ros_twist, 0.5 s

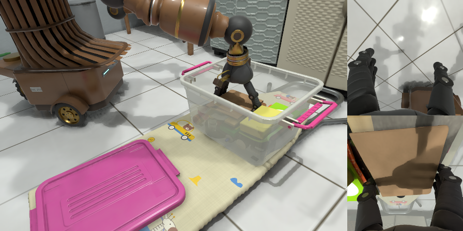R 677 -244 152, 9 11 -99, -76 65 0, 126, tips 0 -75 145, 23 74 147, 0 74 147, -23 74 147. L 459 237 248, 0 0 -100, 0 -100 0, 126, tips 0 76 145, 23 -74 147, 0 -74 147, -23 -74 147. Camera 594 -877 539, -18 80 -57, 98 15 -9

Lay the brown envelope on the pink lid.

right_twist: {linear: {x: 0.000, y: 0.001, z: -0.003}, angular: {x: 0.00, y: 0.00, z: 0.00}}
right_gripper: {position: 0.121}
right_thumb: {thumb_x: 0.000, thumb_y: 0.010, thumb_z: 0.000}
right_index: {index_x: 0.000, index_y: -0.010, index_z: 0.000}
right_middle: {middle_x: 0.000, middle_y: -0.010, middle_z: 0.000}
right_ring: {ring_x: 0.000, ring_y: -0.010, ring_z: 0.000}
left_twist: {linear: {x: 0.000, y: 0.000, z: 0.000}, angular: {x: 0.00, y: 0.00, z: 0.00}}
left_gripper: {position: 0.126}
left_thumb: {thumb_x: 0.000, thumb_y: 0.000, thumb_z: 0.000}
left_index: {index_x: 0.000, index_y: 0.000, index_z: 0.000}
left_middle: {middle_x: 0.000, middle_y: 0.000, middle_z: 0.000}
left_ring: {ring_x: 0.000, ring_y: 0.000, ring_z: 0.000}
